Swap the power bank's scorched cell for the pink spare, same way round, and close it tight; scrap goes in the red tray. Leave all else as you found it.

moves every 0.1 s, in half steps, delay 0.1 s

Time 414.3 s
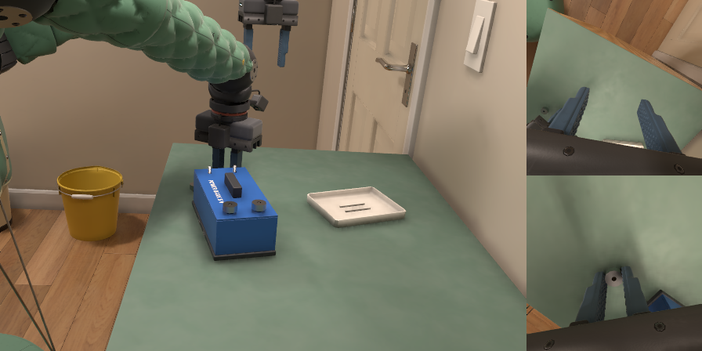C522 R489600486501600498592498460020e439502379 L503553537500600496596501529060e445517649

hold
R499498502500500500500
R498496501
hold
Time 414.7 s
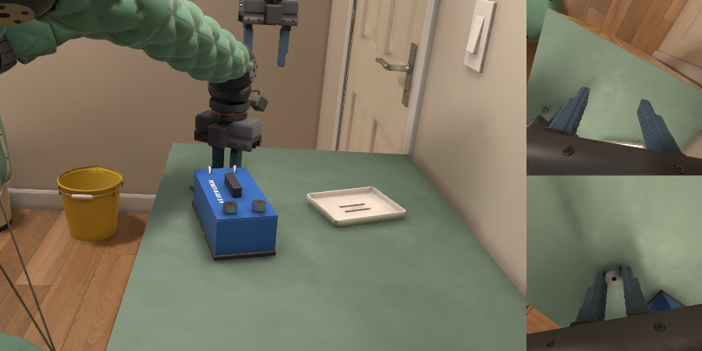C522 R489600486501600497592498460020e439502380 L503553537500600496596501529060e445517649

hold
R499488502
R499478502500498500500e505506503
R499478502500492500500e504508501
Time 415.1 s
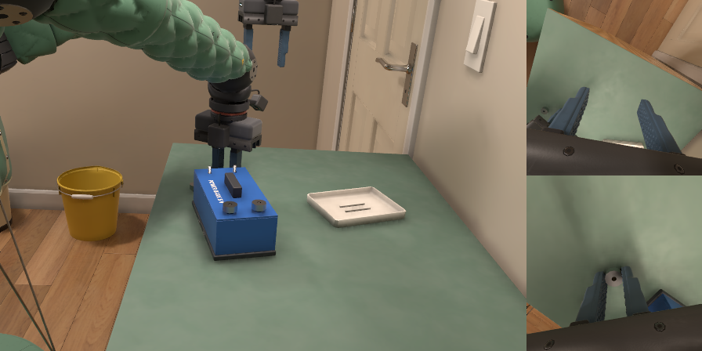C522 R489599486501600497592498460020e439501380 L503553537500600496596501529060e445517649

R496484501500484500500e507510502
R496482501500474500500e508508500
R498476501500466500500e508510500
R499476502500462500500e507510502
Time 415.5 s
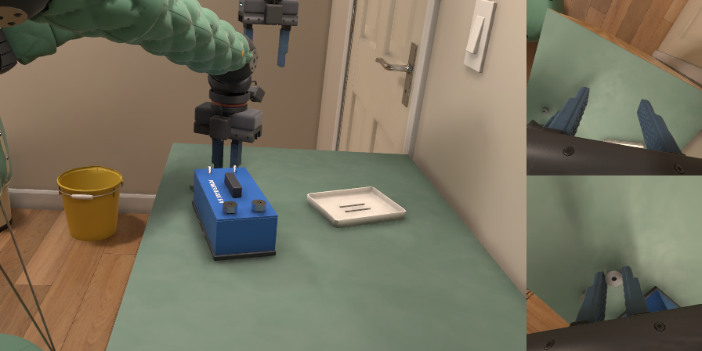C522 R489595486501600498597498475020e438502378 L503553537500600496596501529060e445517649

R499476502500462500500e507510502
R499476502499462498500e509510502
R499476502499462498500e508510500
R498476501500462500500
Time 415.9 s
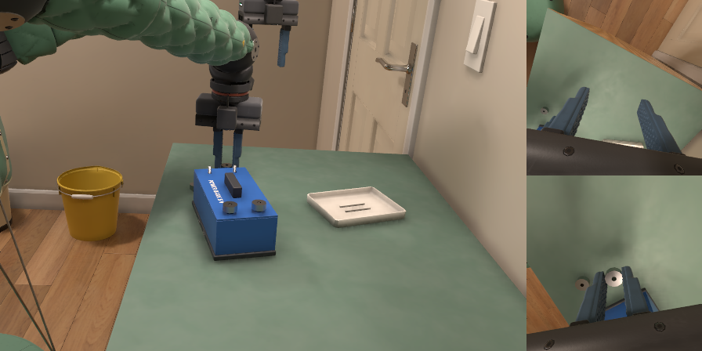C522 R490591486502600498600498499020e437503377 L503553537500600496596501529060e445517649

R498476501500464500500
R496474501500462500500
R496474501500462500500
R496476501500462500500
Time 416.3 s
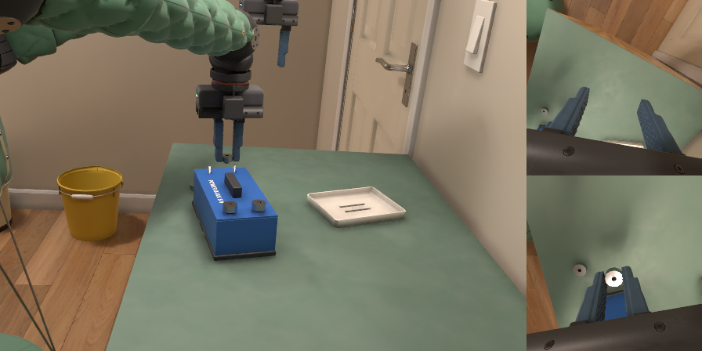C522 R490586486503600499596498528020e436503376 L503553537500600496596501529060e445517649

R498478501498462501500e511514501
R499478498498462501500
R501478498500464500500
R501476498500464500500
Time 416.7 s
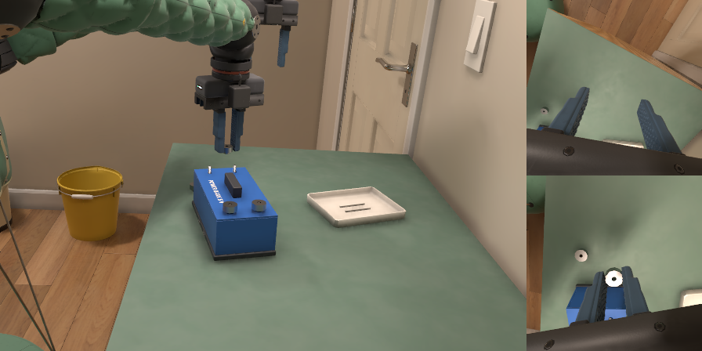C522 R491582487502600499584499554020e436505374 L503553537500600496596501529060e445517649

R499476496500462500500
R498478494500462500500
R499480490499462498500
R501482487500462500500e496496499
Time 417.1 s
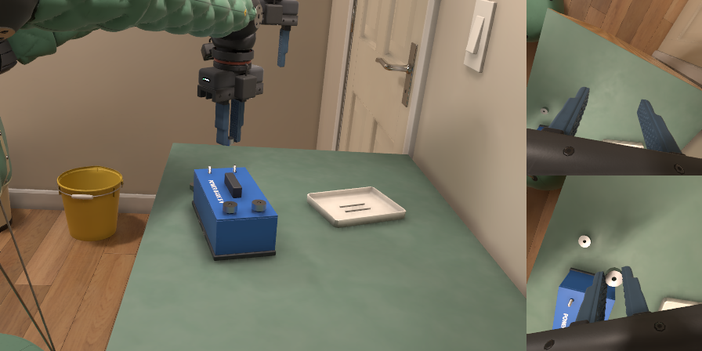C522 R491578486503600500566498575020e435505373 L503553537500600496596501529060e445517649

R501484487500462500500e494488502
R501484487500462500500
R500488484500464500500
R501492481500462500500
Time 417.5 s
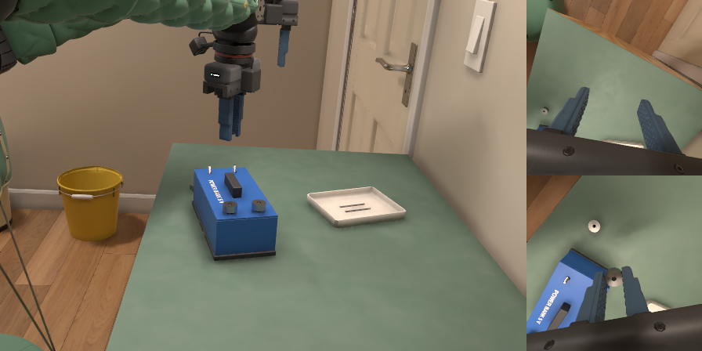C522 R492574483503600501541498591020e432504371 L503553537500600496596501529060e445517649

R503492481500462500500
R504494482500462500500
R502496483499462498500e494494500
R501496481499462498500e492492500
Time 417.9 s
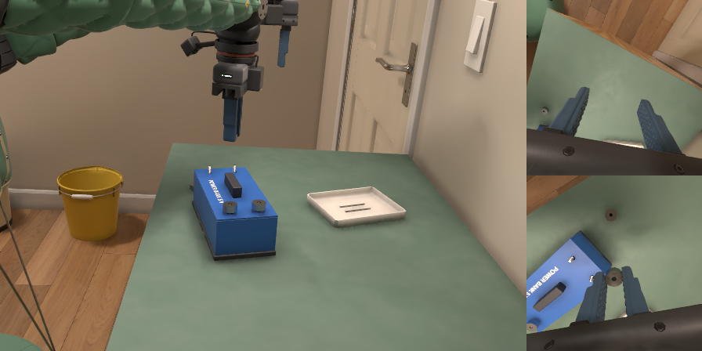C522 R493574480502600502513498599020e431507368 L503553537500600496596501529060e445517649

R501494481500462500500
R501498479500462500500
R503500481500462500500
R502500483500462500500
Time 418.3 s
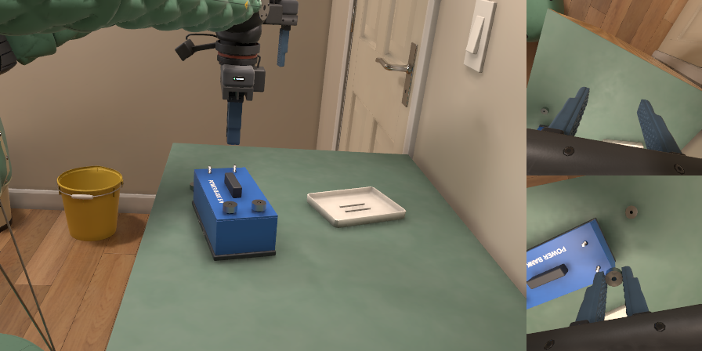C522 R493573476502600503485498599020e427507365 L503553537500600496596501529060e445517649

R502498483500464500500
R501500481499464498500
R502502483499464498500
R499504490498470501500e512520497
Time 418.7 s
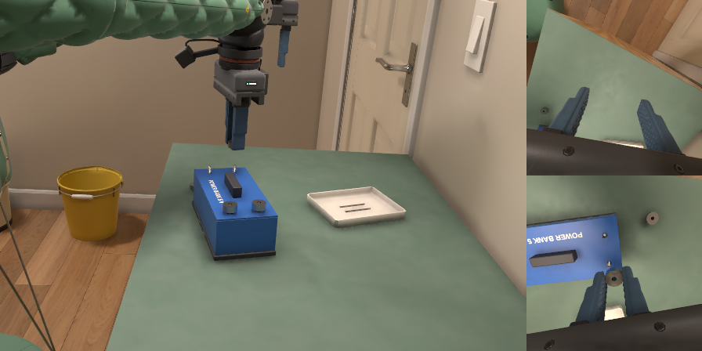C522 R493574472501600503457498590020e426510362 L503553537500600496596501529060e445518649

R499506498498478501500
R499504502500488500500
hold
hold
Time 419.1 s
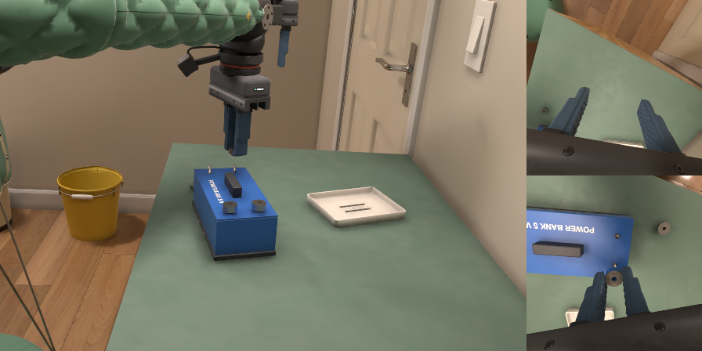C522 R493576470501600503443498582020e426513361 L503553537500600496596501529060e445517649

hold
R498500501
R498506501
R496510501
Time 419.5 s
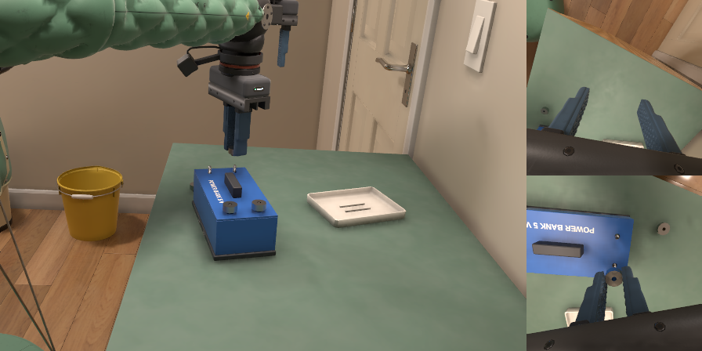C522 R493576470501600503442498582020e426513361 L503553537500600496596501529060e445517649

R497512503e507492511
R499512502e506484513
R499506502e508484512
Re509492510
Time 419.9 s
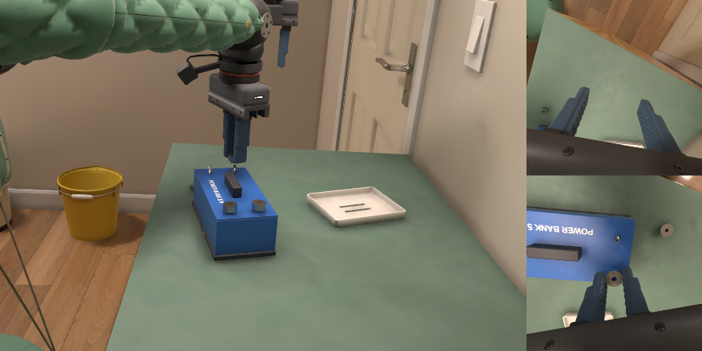C522 R493579470501600503442498582020e426511361 L503553537500600496596501529060e445518649

hold
hold
hold
R497498503
R497500503
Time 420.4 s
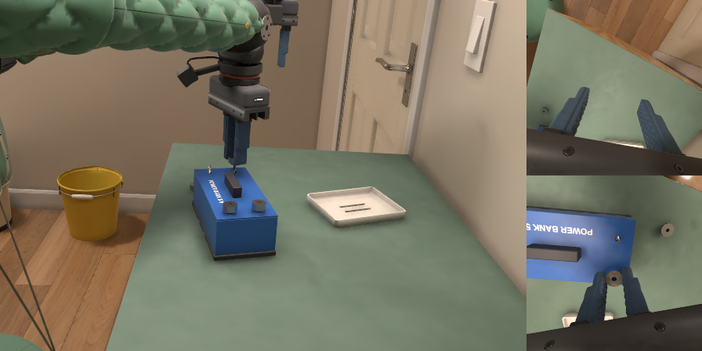C522 R493580470501600503442498582020e426510362 L503553537500600496596501529060e445517649

R499500502
hold
R499498502
hold
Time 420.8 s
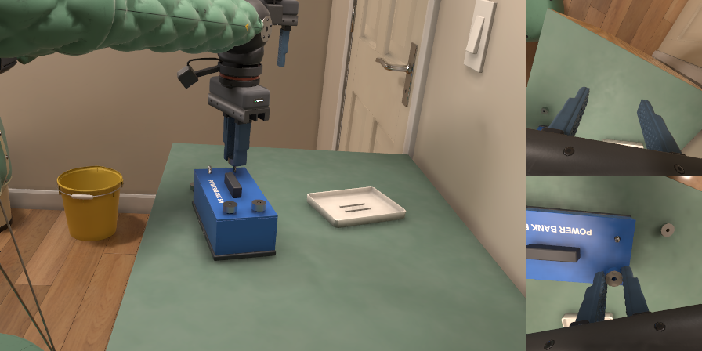C522 R493580470501600503442498582020e426510362 L503553537500600496596501529060e445517649

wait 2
R498498501
hold
R498500501
R496502501
R496502501
hold
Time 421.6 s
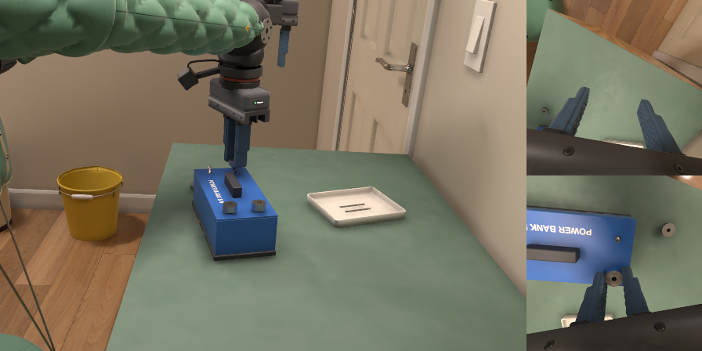C522 R494581470501600503442498582020e426510362 L503553537500600496596501529060e445517649

hold
hold
R498500501
R496502501
R498504501
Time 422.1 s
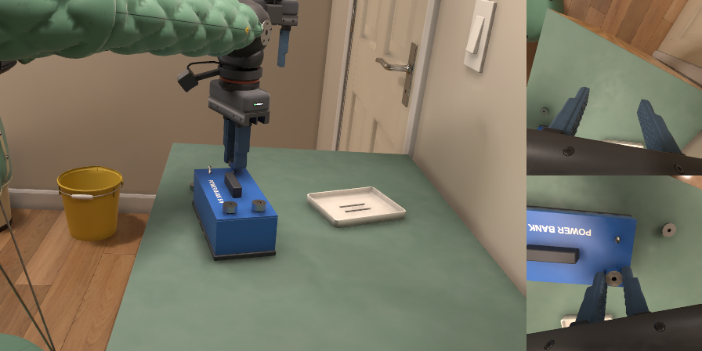C522 R494582470501600503442498582020e426510362 L503553537500600496596501529060e445517649

R498504501
R498504501
R496504501
hold
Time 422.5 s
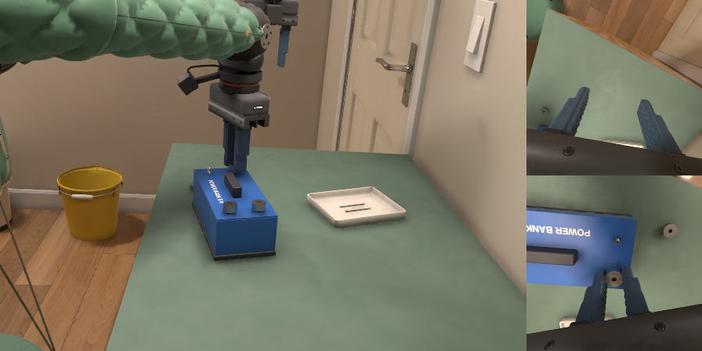C522 R494583470501600503442498582020e426511362 L503553537500600496596501529060e445517649

hold
R498502501500522500500
R498502501500548500500
R498502501498574501500e508490512
R498502501499596502500e506486513
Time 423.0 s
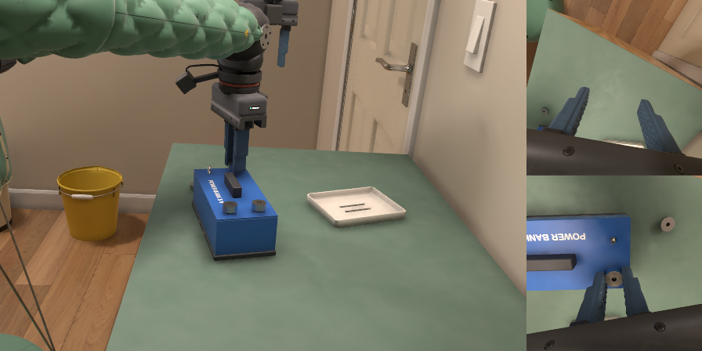C522 R494583470502600503457498590020e426509362 L503553537500600496596501529060e445517649

R496502501500606500500e504480515
R496502501500606500500e504476515
R496502501500608500500e505474517
R496500501500608500500e503474520
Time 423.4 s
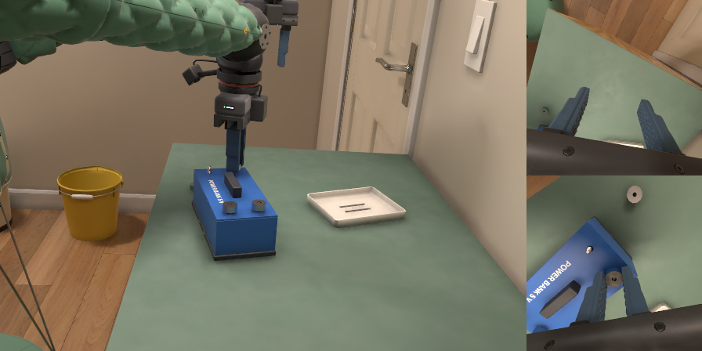C522 R495583469503600502529498596020e424505364 L503553537500600496596501529060e445517649

R496500501498608501500e504474522
R499500502499606502500
R499500502501608502500
R499500502500610500500
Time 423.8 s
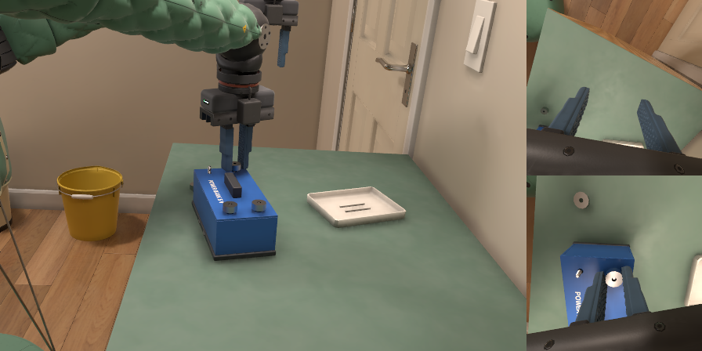C522 R495583467503600499588498547020e423498367 L503553537500600496596501529060e445517649

R499500502499606498500
R499498502500606500500
R499498502500608500500e502466531
R501498502500606500500e503466532
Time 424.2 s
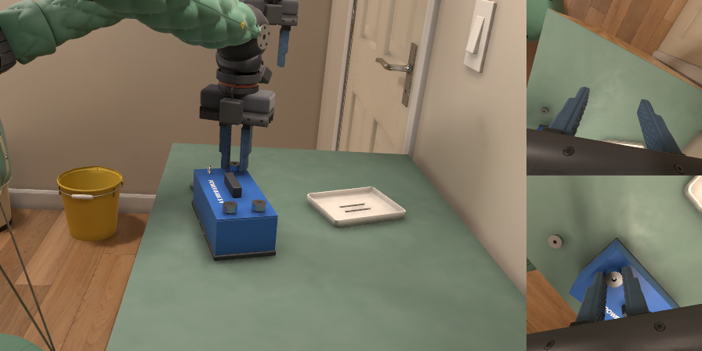C522 R493583466501600497595498469020e420489371 L503553537500600496596501529060e445517649

R501498502500606500500e502460539
R500498500498606499500e501456541
R500498500498608499500e500454548
R500498500500608500500e498452552
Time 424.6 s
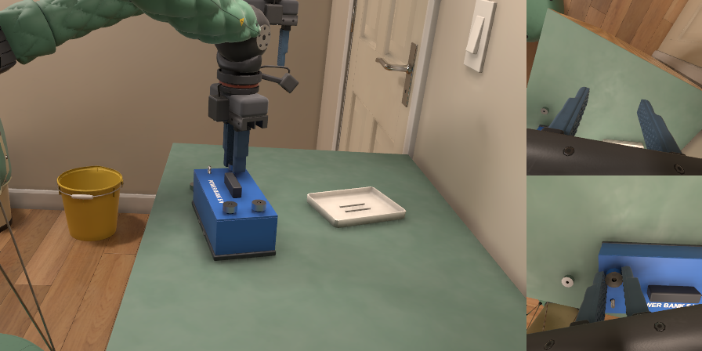C522 R492583466498600497545498411020e418480378 L503553537500600496596501529060e445517649

R501498502500606500500e497450557
R499496502498604499500e500456554
R499496502498602499500e507478533
R499496502499598498500e515502508
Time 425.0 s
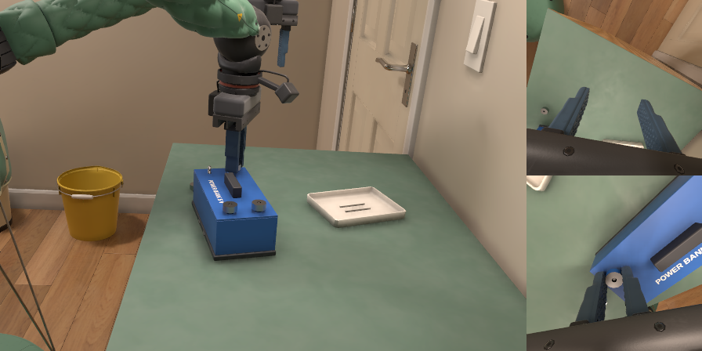C522 R491583467497600499467498405020e414469387 L503553537500600496596501529060e445518649

R498496501500596500500e516508504
R498496501500596500500e516506506
R498496501500594500500e513502511
R498496501499596498500e512498515
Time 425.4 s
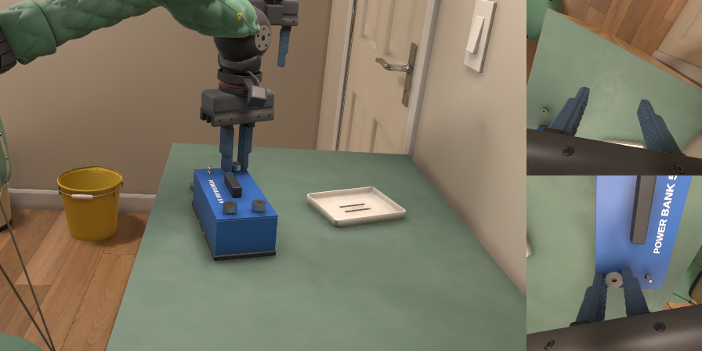C522 R491583469497600501413498451020e414469388 L503553537500600496596501529060e445517649

R498496501499588498500e513496517
R498496501500572500500e517510502
R498494501500546500500e520522490
R498494501500522500500e519520493
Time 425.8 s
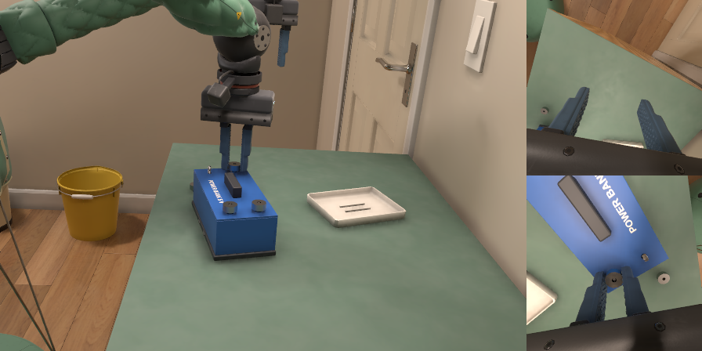C522 R492583470498600503401498513020e414468389 L503553537500600496596501529060e445517649

Re517512502
hold
hold
R498496501498500501515
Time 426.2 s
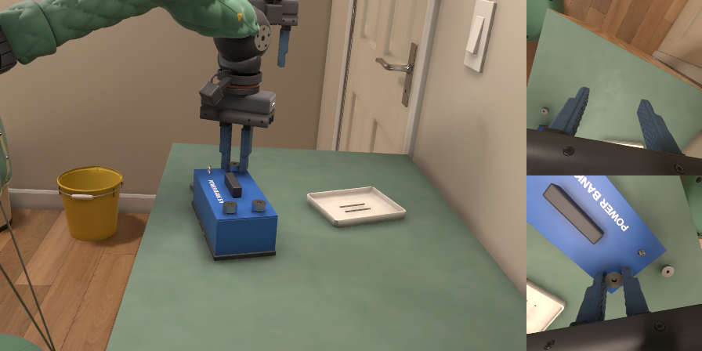C522 R492583470499600503403498522020e414469387 L503553537500600496596501529060e445517649

R498496501498500501509e520518497
Re522524490
hold
hold
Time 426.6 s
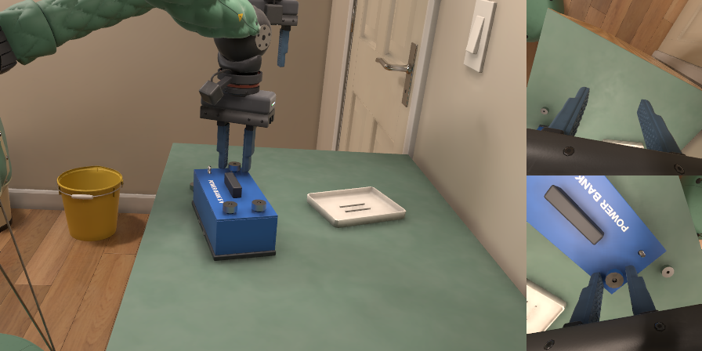C522 R492583470498600503403498523029e415471385 L503553537500600496596501529060e445517649

hold
hold
Re517518493
R498496501500490500500e524540475
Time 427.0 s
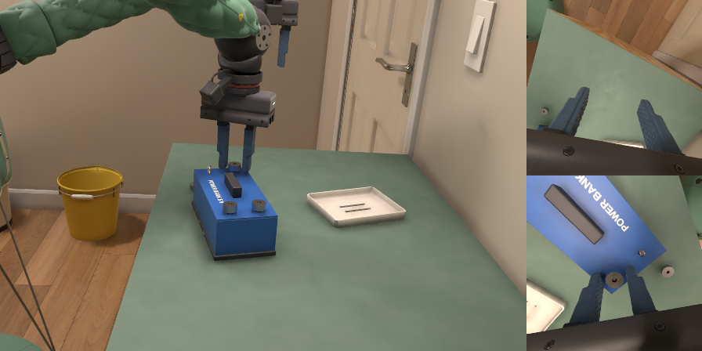C522 R492583470498600502403498523029e415472385 L503553537500600496596501529060e445517649

R498498501500468500500e530562457
R498498501500442500500e530564459
R498498501500416500500e528556467
R497496503500400500500
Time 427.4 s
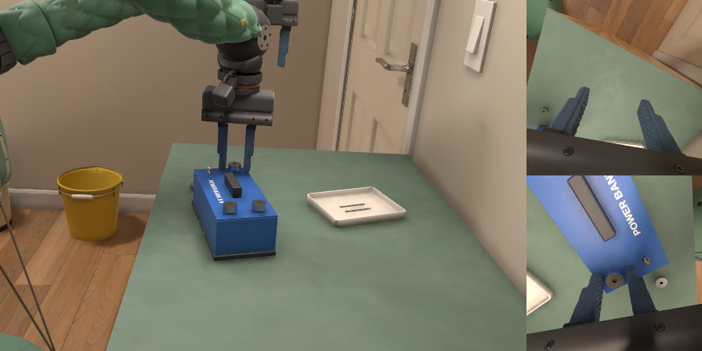C522 R491583469498600502400498491029e418482377 L503553537500600496596501529060e445518649

R497498503500394500500
R499498502500396500500
R499498502500396500500e524548481
R499496502500394500500e524548481
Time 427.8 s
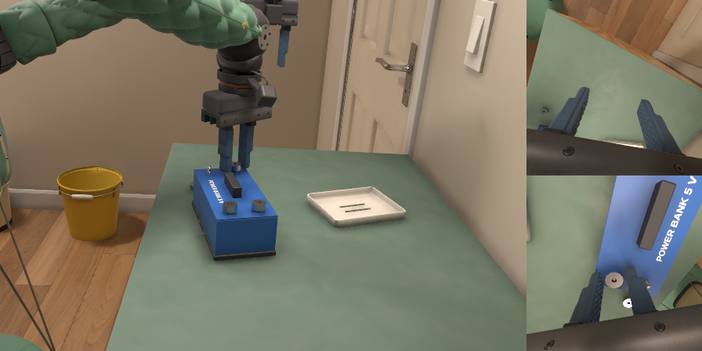C522 R491583468497600500436498423029e421490371 L503553537500600496596501529060e445517649

R498496501500392500500e521544486
R498496501500398500500e517528495
R497498503500400500500e516518500
R497496503500400500500
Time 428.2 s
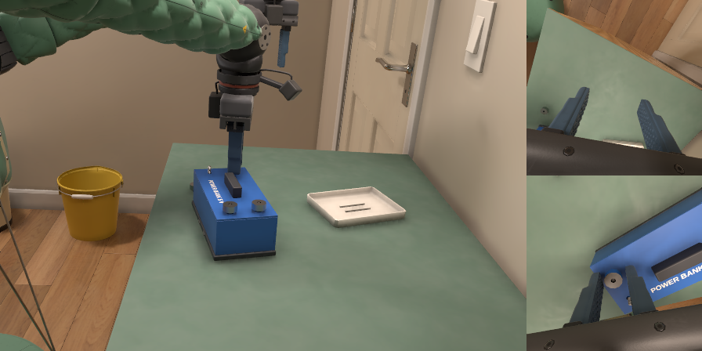C522 R491583466498600498509498400029e423498367 L503553537500600496596501529060e445518649

R499498502500398500500
R499498502500392500500e519536495
R498498501500392500500e519536493
R498498501500392500500e519534495
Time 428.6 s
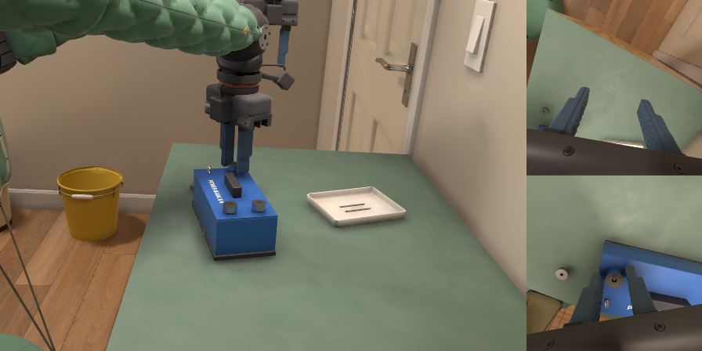C522 R493583466500600497577498436029e424503365 L503553537500600496596501529060e445517649

R499496502500396500500e518528497
R497498503500394500500e518530497
R497496503500394500500e516528498
R498498501499396498500e516526500
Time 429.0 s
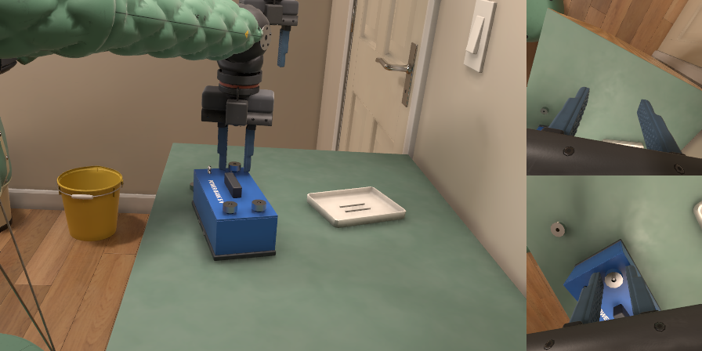C522 R494583467502600498600498510029e426509362 L503553537500600496596501529060e445517649

R498496501499392498500e516526500
R499496502500394500500e516526500
R499496502500396500500e517526502
R498498501500394500500e515524500
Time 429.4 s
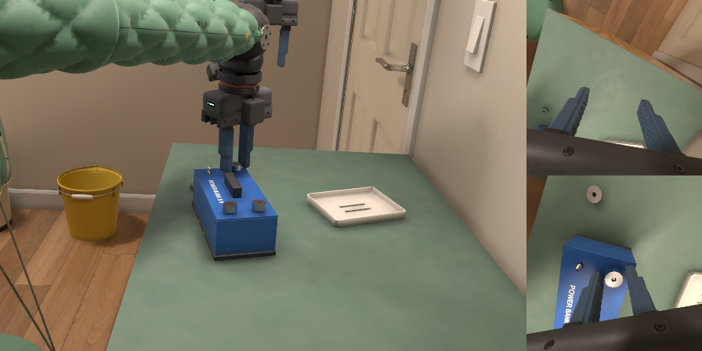C522 R495583468503600500562498578029e427514361 L503553537500600496596501529060e445517649

R498496501500394500500e515522500
R497498503500394500500e515522502
R497496503500396500500e513518503
R497496503500402500500e505488511
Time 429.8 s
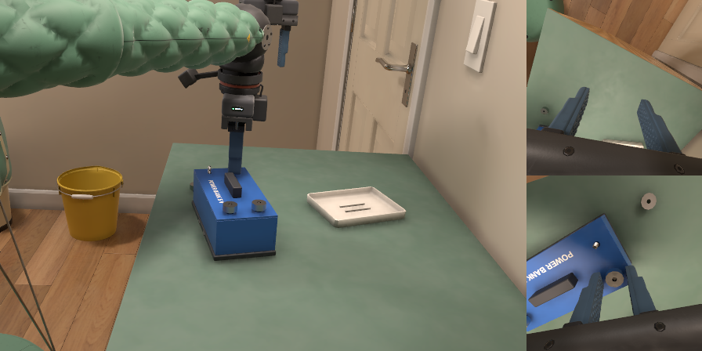C522 R494583470502600502487498599029e429519360 L503553537500600496596501529060e445517649

R499496502500422500500e498458517
R497496503499442498500e497454519
R496496501500470500500e501474512
hold
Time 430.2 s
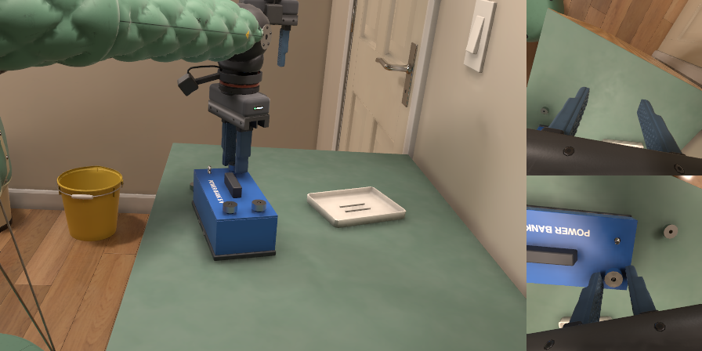C522 R493583471501600503439498580029e427512362 L503553537500600496596501529060e445517649

hold
R499498502499500498494
hold
R497496503500500500500
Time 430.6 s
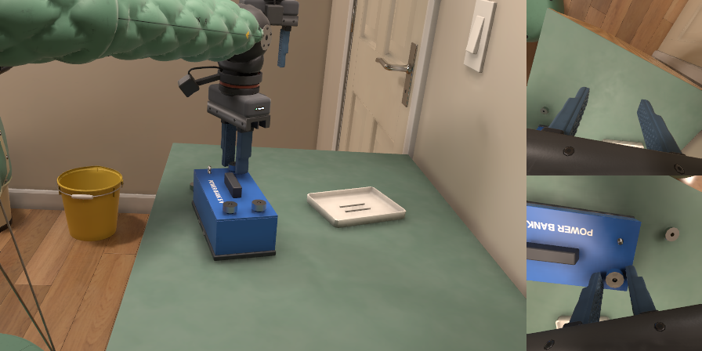C522 R493583470501600503438498579023e427511362 L503553537500600496596501529060e445517649

R498496501500500500494
hold
R498498501500500500494
hold
R498498501500500500494
hold
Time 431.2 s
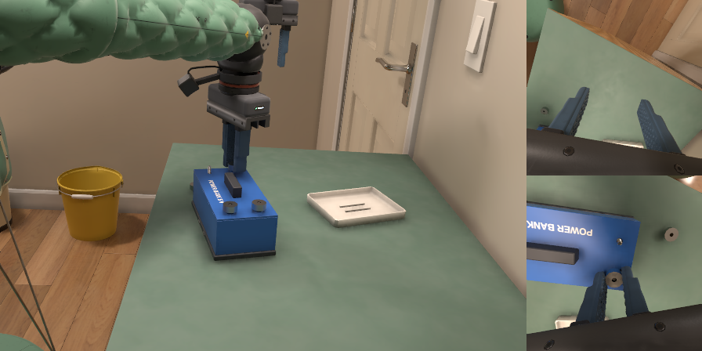C522 R493583470501600503438498579019e427511362 L503553537500600496596501529060e445517649

hold
R498498501500524500500
R498498501500550500500
R498498501500576500500
R498498501500594500500e504482514
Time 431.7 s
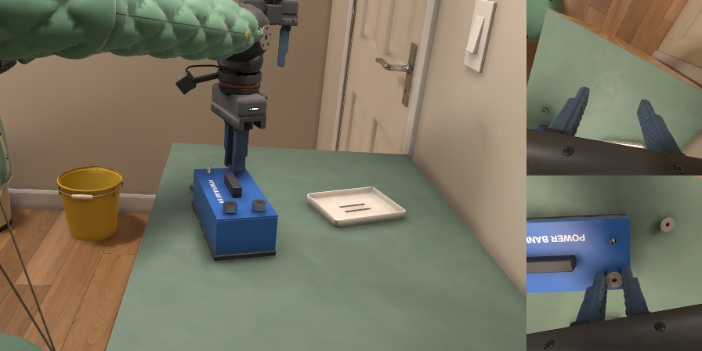C522 R494583470501600503459498591019e426510362 L503553537500600496596501529060e445517649

R498498501498604501500e504482515
R498498501498610501500e505478517
R498498501498610501500e503474518
R498496501500608500500e503470520
